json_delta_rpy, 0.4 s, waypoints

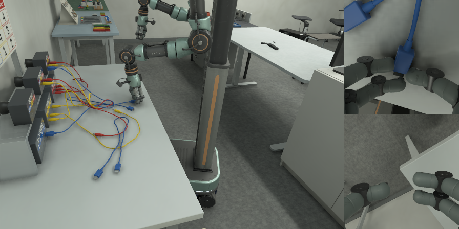R 350 -272 168, 8 1 -100, 14 99 2, 24, tips 0 -21 129, 12 20 130, -12 20 131. L 270 245 4, -14 2 -99, 60 -80 -10, 5, tips 0 13 129, 12 -15 131, -12 -2 128. Base. Camera 33 1250 580, 5 -85 -53, -99 -9 5

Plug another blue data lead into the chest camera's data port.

{"right": {"position": {"x": -0.1, "y": 0.1, "z": 0.0}, "thumb": {"thumb_x": 0.0, "thumb_y": -0.5, "thumb_z": 0.3}, "index": {"index_x": 0.0, "index_y": -0.2, "index_z": -0.1}, "middle": {"middle_x": 0.0, "middle_y": 0.6, "middle_z": 0.2}}, "left": {"position": {"x": 0.6, "y": -1.8, "z": 0.5}, "rotation": {"roll": 0.0, "pitch": 0.0, "yaw": 0.2}, "grip": 0.00, "thumb": {"thumb_x": 0.0, "thumb_y": -9.0, "thumb_z": -5.0}, "index": {"index_x": 0.0, "index_y": 12.0, "index_z": -5.0}, "middle": {"middle_x": 0.0, "middle_y": 2.4, "middle_z": -1.5}}, "base": {"forward": 0.0, "left": 0.1, "turn_left": 0.0}}
